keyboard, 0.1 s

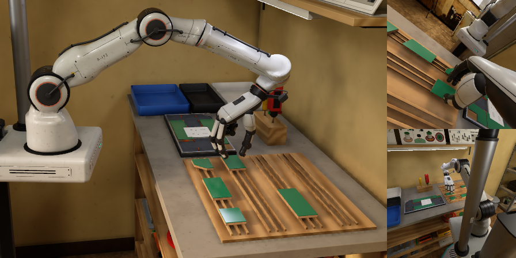R 146 664 1644, 0 100 0, -98 0 -20, 38, tips 22 37 176, 34 96 178, 9 96 178, -14 57 93, -30 55 84. Base. Camera 726, 1 34 94, 100 -3 0

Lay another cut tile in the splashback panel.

> d1 f7 z5
